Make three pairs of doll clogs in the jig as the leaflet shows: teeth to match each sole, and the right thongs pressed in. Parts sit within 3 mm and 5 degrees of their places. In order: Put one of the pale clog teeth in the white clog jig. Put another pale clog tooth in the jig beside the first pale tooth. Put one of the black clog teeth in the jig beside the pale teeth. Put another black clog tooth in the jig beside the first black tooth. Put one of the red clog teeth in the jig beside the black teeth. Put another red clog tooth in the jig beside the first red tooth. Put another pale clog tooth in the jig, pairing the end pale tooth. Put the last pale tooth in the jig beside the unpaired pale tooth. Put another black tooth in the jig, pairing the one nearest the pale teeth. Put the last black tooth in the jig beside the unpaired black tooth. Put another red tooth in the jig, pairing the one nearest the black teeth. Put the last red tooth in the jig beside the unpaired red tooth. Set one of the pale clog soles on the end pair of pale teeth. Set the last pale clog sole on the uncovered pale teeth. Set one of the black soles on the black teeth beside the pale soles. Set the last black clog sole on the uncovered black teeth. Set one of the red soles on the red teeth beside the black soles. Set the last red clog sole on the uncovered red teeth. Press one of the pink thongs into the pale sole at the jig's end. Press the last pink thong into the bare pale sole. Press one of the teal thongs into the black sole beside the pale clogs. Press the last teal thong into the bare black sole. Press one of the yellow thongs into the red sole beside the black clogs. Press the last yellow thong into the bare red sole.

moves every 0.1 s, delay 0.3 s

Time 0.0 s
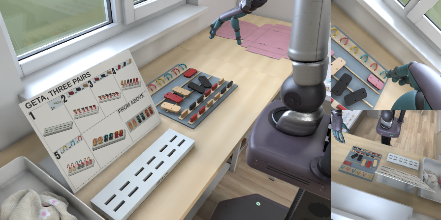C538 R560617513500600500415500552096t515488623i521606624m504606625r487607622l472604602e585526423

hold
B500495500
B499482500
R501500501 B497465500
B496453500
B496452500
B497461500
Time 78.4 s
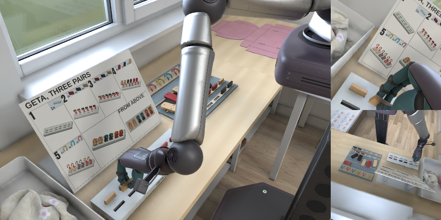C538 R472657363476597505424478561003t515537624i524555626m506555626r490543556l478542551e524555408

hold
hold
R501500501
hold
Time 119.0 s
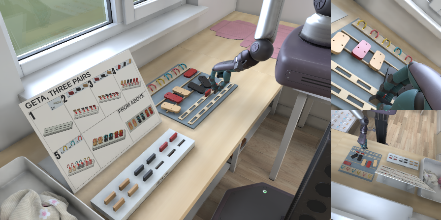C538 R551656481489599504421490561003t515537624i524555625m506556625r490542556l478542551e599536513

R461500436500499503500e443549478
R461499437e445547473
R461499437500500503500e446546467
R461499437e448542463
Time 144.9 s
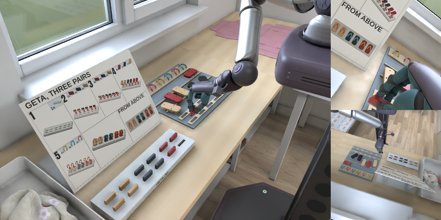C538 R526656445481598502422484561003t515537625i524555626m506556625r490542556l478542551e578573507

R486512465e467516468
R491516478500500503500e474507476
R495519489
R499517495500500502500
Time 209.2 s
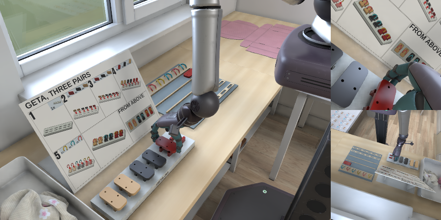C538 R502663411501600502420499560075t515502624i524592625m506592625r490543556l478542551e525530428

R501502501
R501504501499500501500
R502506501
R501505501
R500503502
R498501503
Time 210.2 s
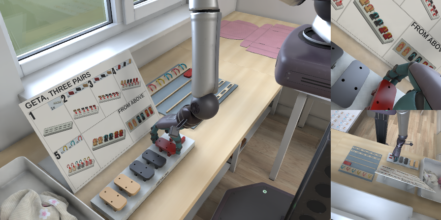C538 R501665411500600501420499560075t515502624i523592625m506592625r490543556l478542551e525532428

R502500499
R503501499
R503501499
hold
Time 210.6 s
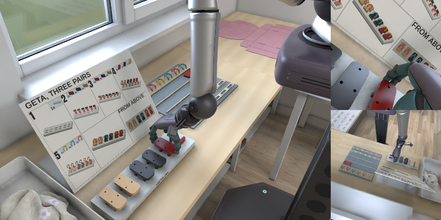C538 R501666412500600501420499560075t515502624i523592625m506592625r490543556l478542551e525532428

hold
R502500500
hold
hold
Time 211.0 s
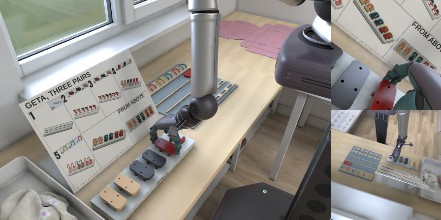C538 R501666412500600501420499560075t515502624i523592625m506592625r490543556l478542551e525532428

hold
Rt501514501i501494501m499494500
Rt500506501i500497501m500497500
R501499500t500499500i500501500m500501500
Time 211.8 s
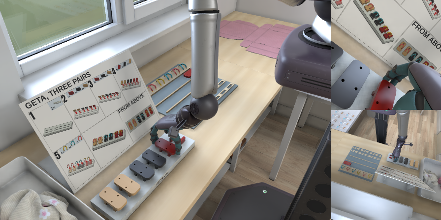C538 R501666411500600501420499560078t514500624i524593626m506593625r490543556l478542551e525532428

R510467530503487503500m500505500r500498506l501497503
R515475547505485505500r500499505l501498505
R519485559505486506500t501499500r500499503l501499504e509488540
R522492566505487507500r500500502l500500502e508497547
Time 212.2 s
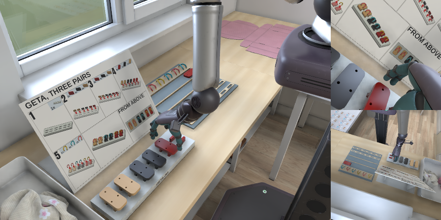C538 R502659414499600501417498555090t514494624i524600626m506599625r490542557l478541552e528523431

R523494568505487507500r500500502l500500502e509502551
R523495568506487507500e511504551
R523496569506488507500r500500502
R522498569506488507500r500500502l500500502
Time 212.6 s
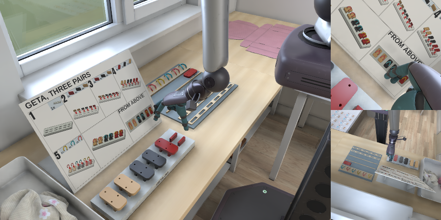C538 R507653433491599507409490541094t515492624i524601626m506601625r490541562l478540556e531520445

R520499569505487506500
R519499567503484503500r500500502
R517499564502481500500r500499501l501500501
R515499563501478497500r500499501
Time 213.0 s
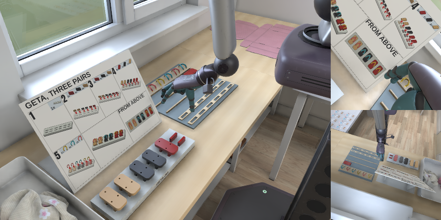C538 R513652456483598512406480526094t515492624i524601626m506601625r490541564l478539558e535522462

R514500561500476495500
R513500562500476494500
R513501562500476494500e525499529
R513502562500476494500e519506524
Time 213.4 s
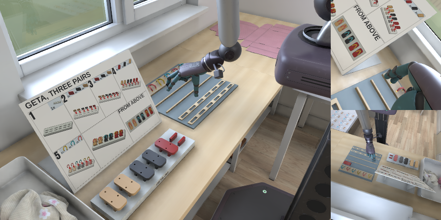C538 R518652475480597510403479509094t515492624i524601626m506601625r490540566l479539559e542521473

R513502561500475494500e512512519
R513501561500475494500
R512501561500475494500
R513501561500476493500
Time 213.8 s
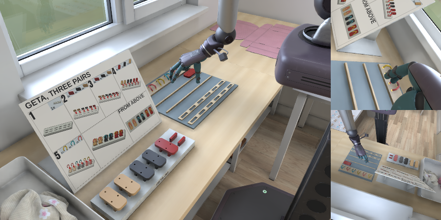C538 R521653495484598506403485482094t515492624i524601626m506601625r490540566l479539559e551520483

R513502561500476493500
R512502561500476493500
R511503559500476494500
R509506554500476494500
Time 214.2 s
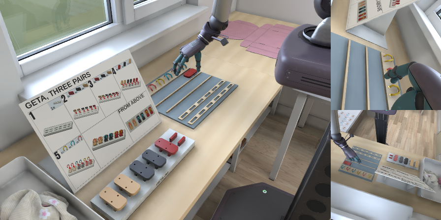C538 R525653515489599502411491455094t515492624i524601626m506601625r490540566l479539559e553527489

R508511546500478495500
R506517533500481496500
R504522521501486498500
R502525510501491500500
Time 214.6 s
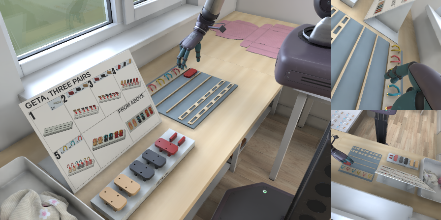C538 R529654535496600499426497433094t515492624i524601626m506601625r490540566l479539559e555541495

R501525504501495500500
R500518500
R500510499
hold
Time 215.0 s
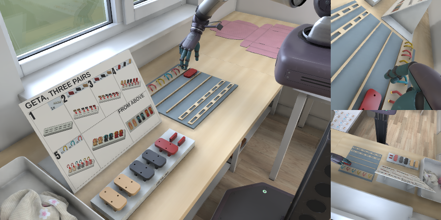C538 R530662544500600499440499420094t515492624i524601626m506601625r490540566l479539559e561561500

hold
hold
hold
hold
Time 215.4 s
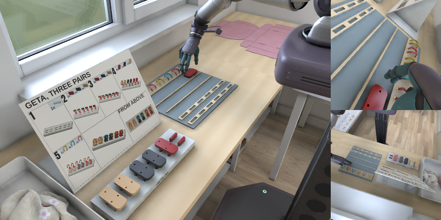C538 R530666544500600499441500419094t515492624i524601626m506601625r490540566l479539559e562564500

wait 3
R501505498
R501511498
R502515499
R501514499
R501511499
R501509499
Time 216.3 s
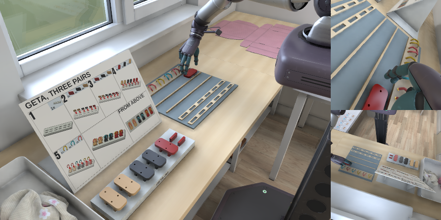C538 R530668544500600499441500419094t515492624i524601626m506601625r490540566l479539559e563567500

R501506499
hold
hold
Rt500505500i500495500m500495500
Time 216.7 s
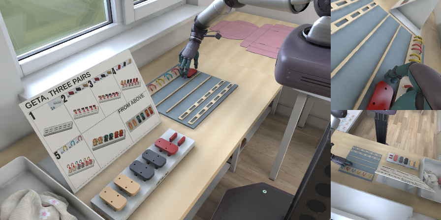C538 R531672544500600499441500419094t515492624i524601626m506601625r490540566l479539559e564571500

hold
Rm500495500
Rt500504500i500496500m500494501
Rt500505500i500496500m500494500
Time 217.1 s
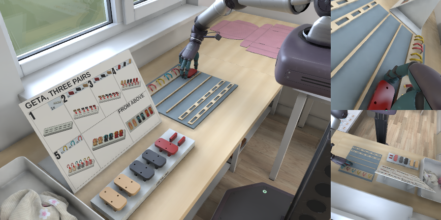C538 R530672544500600499441499419090t515495625i523598626m506600625r490540566l479539559e564571500

R501500500t500505500i500496500
Rt500505500i500496500m500495500
Rt500499500i500501500m500495500
Rm500494500
R501500499
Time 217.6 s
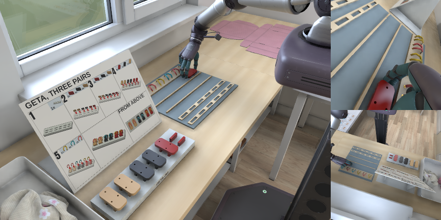C538 R530673544500600499441499419079t515500624i523593626m506595625r490540566l479539559e564571500

Rm500494500
hold
R501499499m500499501
R500498499t500506500i500498500m500498500
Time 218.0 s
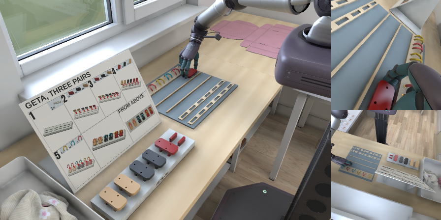C538 R530673544500600499441499419080t515499624i523594626m506593625r490540566l479539559e564571500

R500491500t500511501i500495500m500495500r500500497l500500498
R499480499t500515501i500494501m500493500
R499465496500504501500t500513501m500492500r500500497l501500497
R498454490500509501500t500514501i500494501m500491500r500500497l501500497
R497454477500515501500t500513500i499493500r500500497
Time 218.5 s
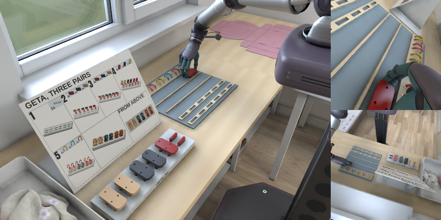C538 R531672544500600499441499419077t515501624i523593625m506592625r490540566l479539559e564570500

R494464460500519500500r500500497l500500498e475428479
R492478445500522500500r500500497l500500498e477433474
R490490434500523500500e480441471
R490496429499524500500i500495500r500501497l500501498
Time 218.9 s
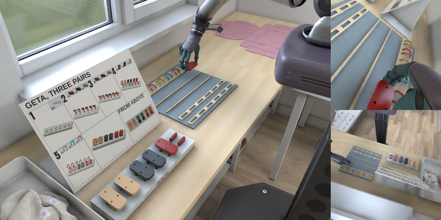C538 R530658541499600500433499426075t515501625i524592626m506592625r490540561l479539555e556548496

R489498426499524499500
R489499426499524499500
R489499427500524500500r499501499l500501499
R490499427500524500500
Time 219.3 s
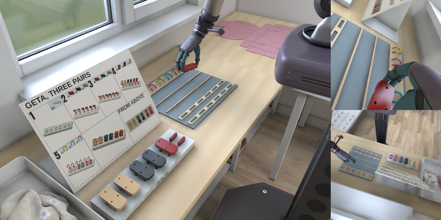C538 R526655520498600500416498446075t515501624i523592625m506591625r491540558l479540553e550530487

R490499427499524500500
R490499426499523500500m500492499r500501499l500501499
R490499427499523500500e478489460
R491499427500524500500
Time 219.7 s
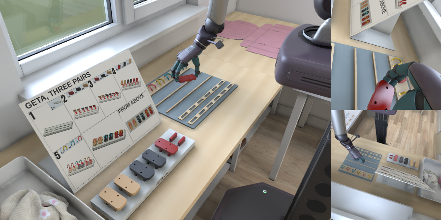C538 R522654499498600500405498468075t515501624i524592625m506591625r490541557l478541552e548521480

R492499429500524499500
R491499429500524500500
R490499431500524500500
R490500430501525500500
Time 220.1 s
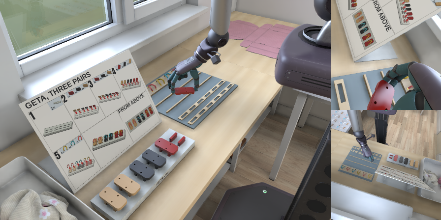C538 R519654475498600499400498494075t515501624i524592625m506591625r490542556l478542551e542516469

R489500430501525500500
R490501431501525500500
R490503433500524500500
R492507443500523500500
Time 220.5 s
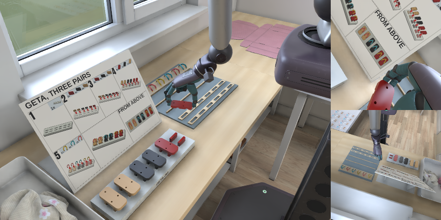C538 R515654452498600500402499521075t515501624i524592625m506591625r490542556l478542551e533516446

R495512457500520500500
R498517474500515500500
R500520486500509500500
R500517495500505500500
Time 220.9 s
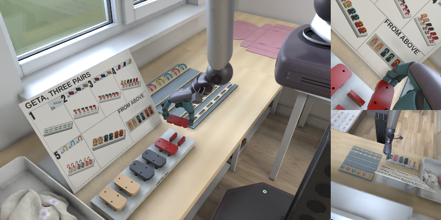C538 R511656428499600500413499550075t515501624i524592625m506591625r490542556l478542551e531518415

R500511498
hold
hold
hold
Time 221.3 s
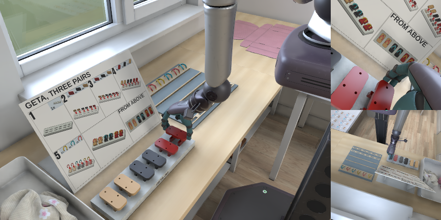C538 R510661423499600501419499559075t515501624i524592625m506591625r490542556l478542551e530522410

hold
hold
hold
R502499502
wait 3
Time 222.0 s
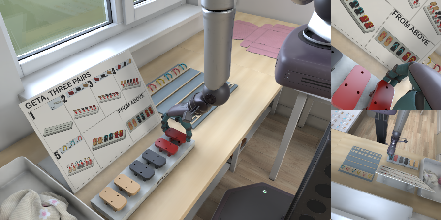C538 R510663423499600501419499559075t515501624i524592625m506591625r490542556l478542551e529524409

hold
R501503501
R502505501500501501500
R502506501
R501505501
R500503501
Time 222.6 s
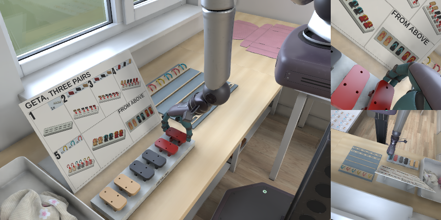C538 R510663423499600501419499559075t515501624i524592625m506591625r490542556l478542551e529525410

R498502502
R498501503t501514501r500501500
R497501503
hold
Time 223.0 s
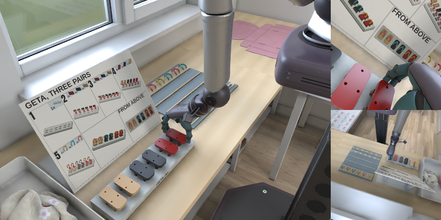C538 R510664423498600501420498560075t515501624i524591625m506591625r490542556l478542551e528526410

R500500501
R503500500
R504501499
hold
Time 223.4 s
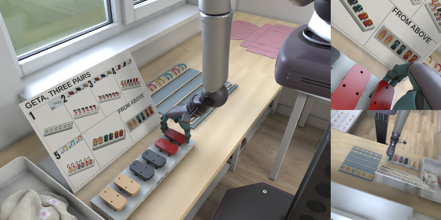C538 R509665424498600501420498560075t515501625i524591625m506591625r490543556l478542551e528526410

hold
hold
hold
Rt500512501i499496501m500494500
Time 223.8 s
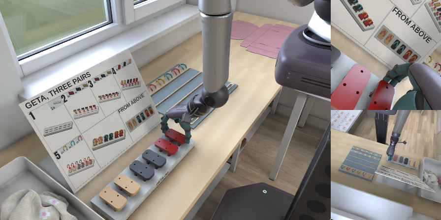C538 R510665424498600501420498560075t515501625i524591625m506591625r490543556l478542551e528527410

Rt500504500i500498500m500498500
R501499500t500499500i500501500m500501500
R501497500t500497500i500503500m500503500
R501487501500499500500t500496500i500505500m500505500
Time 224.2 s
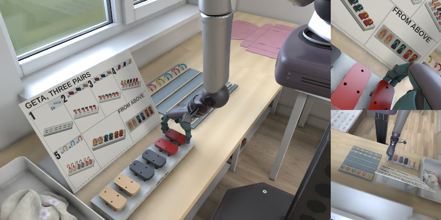C538 R510665424498600501420498560076t515501625i523592625m506591625r490543556l478542551e528527410

R501475503501497500500t499500500i500493500m500500501r500497510l501497509
R501464511502492500500t499500500i500488500m500499500
R502461521503486500500t499500500m500499500
R503469537505480500500t500499500i500489500m500501500
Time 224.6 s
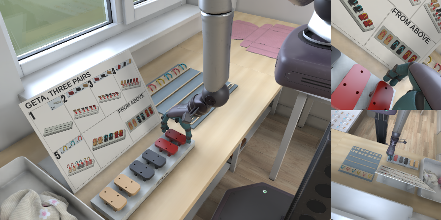C538 R510662424498600501419498559083t515497624i524594625m506595625r490542558l478541552e529523410

R503481551505477500500t500506501i500501500m500497500l500500499
R504492563506476500500t500505500i500496500m500495500l500500499
R505497569506476501500t500511500i500497500m500488500l500501500
R506499571506476501500t500509499m500488500l500500501
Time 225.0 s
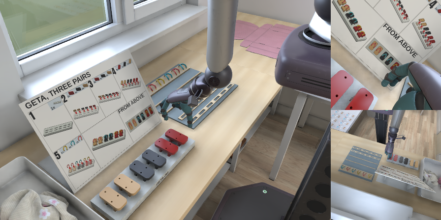C538 R510652432498600505411496546075t515497624i524580625m506594625r490540566l479539560e532515415

R506499571505476502500t500510500m500488500e506506567
R506499570505476502500t500510500m500495500
R506500570505475502500t500504500m500497500
R507501570506475501500t500503500
